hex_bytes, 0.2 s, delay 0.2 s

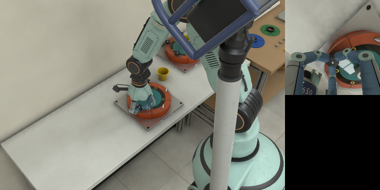R -5 1041 923, 0 100 0, 52 0 86, 13, tips 0 -14 132, 14 4 132, -13 7 132. Base. Camera 1932, 0 72 69, 100 -1 0

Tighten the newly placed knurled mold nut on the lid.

800800800800800868FFF800800800800800800800800800800800800
